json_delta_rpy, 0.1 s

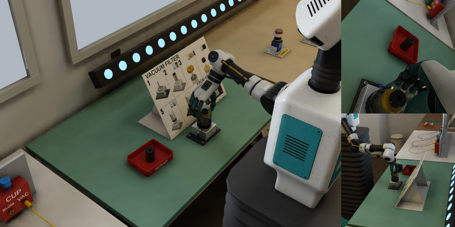R 512 -321 116, 1 -1 -100, 22 98 -1, 62, tips 15 8 124, 21 85 126, 4 85 126, -13 85 121, -28 87 109. Base. Camera -227 793 1161, 50 -60 -62, -77 -64 0

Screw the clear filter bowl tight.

{"arm": {"position": {"x": 0.1, "y": 0.5, "z": -0.3}, "rotation": {"roll": -0.1, "pitch": 0.1, "yaw": 1.6}, "grip": 0.59, "thumb": {"thumb_x": 0.0, "thumb_y": -3.3, "thumb_z": 0.0}, "index": {"index_x": 0.0, "index_y": 2.4, "index_z": 0.0}, "middle": {"middle_x": 0.0, "middle_y": 2.4, "middle_z": 0.0}, "ring": {"ring_x": 0.0, "ring_y": 1.6, "ring_z": 0.0}, "little": {"little_x": 0.0, "little_y": 2.1, "little_z": 0.1}}}
